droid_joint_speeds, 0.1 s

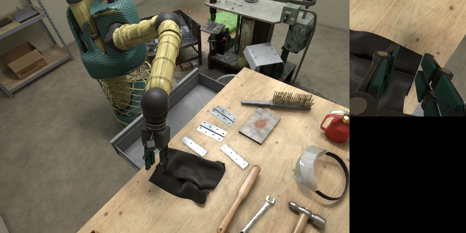R joints 123 34 -97 64 -125 66 17, 334 -1125 992, -15 -40 -90, -91 42 -3, 37. Torso joints 408. Camera 469 -1481 1673, -7 63 -77, 99 -4 -13

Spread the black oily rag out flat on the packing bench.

[0.23, 0.09, 0.13, 0.01, 0.04, -0.18, -0.81, 0.67, 0.000]
